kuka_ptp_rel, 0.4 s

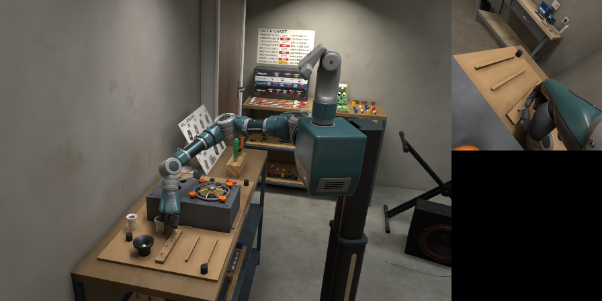R joints 77 41 -98 83 117 -51 -65, 540 -76 55, 0 0 -100, -3 100 0, 0, tips 18 35 106, 19 54 108, 6 44 70, -10 41 63, -21 40 57. Torso joints 761. Base. Camera 469 1100 836, -9 -92 -37, -100 8 2

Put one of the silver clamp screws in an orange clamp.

PTP_REL {A1 6.35, A2 2.26, A3 -2.77, A4 5.82, A5 -2.01, A6 1.34, A7 11.12}
